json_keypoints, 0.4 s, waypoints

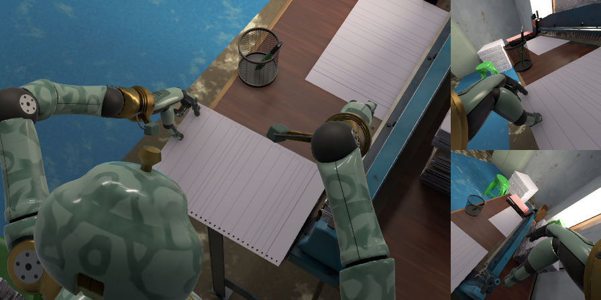R 445 -95 340, 0 0 -100, 100 0 0, 81, tips 13 -10 103, 18 89 104, 3 90 105. L 470 216 33, 0 -46 -89, -100 0 0, 30, tips 14 -11 104, 13 -69 105, 5 -37 62. Camera -34 -206 1309, 35 23 -91, 54 -84 -1
{"right": {"points": [445.2, -94.5, 459.8, 394.5, -94.6, 339.9, 495.1, -94.7, 339.6], "thumb": [12.6, -10.3, 103.3], "index": [17.8, 89.0, 104.3], "middle": [3.4, 89.6, 105.3]}, "left": {"points": [469.4, 270.3, 139.7, 444.7, 215.6, 32.8, 494.6, 215.7, 32.9], "thumb": [13.7, -10.5, 104.3], "index": [13.0, -69.4, 105.3], "middle": [4.8, -36.5, 62.2]}}

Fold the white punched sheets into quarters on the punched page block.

{"right": {"points": [444.4, -93.7, 460.2, 394.0, -93.8, 340.2, 494.6, -93.9, 340.1]}, "left": {"points": [447.6, 276.8, 137.8, 422.2, 221.7, 31.0, 474.8, 222.3, 31.1], "thumb": [11.7, -8.0, 104.4], "index": [12.0, -69.5, 105.3], "middle": [4.7, -36.5, 62.3]}}
